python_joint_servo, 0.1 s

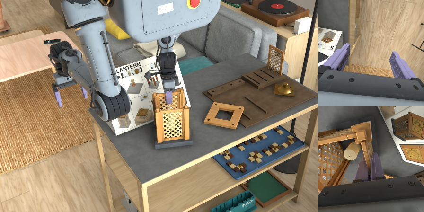R joints 56 28 -122 99 -44 -37 -93, 245 -141 982, 0 0 -100, 92 -38 0, 10. L joints -27 -2 6 127 4 -100 -10, 275 280 1131, 0 0 -100, 0 100 0, 94. Torso joints 783. Base. Camera -991 533 1966, 72 -36 -59, -48 -87 -5
right.servo_j([0.970, 0.483, -2.130, 1.723, -0.768, -0.640, -1.624])
right.gripper.move(0.010)
left.servo_j([-0.464, -0.037, 0.100, 2.208, 0.068, -1.743, -0.172])
left.gripper.move(0.094)
torso.move(0.783)
base.move(0.000, 0.000, 0.000)

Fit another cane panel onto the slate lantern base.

right.servo_j([0.962, 0.478, -2.133, 1.705, -0.754, -0.636, -1.636])
right.gripper.move(0.006)
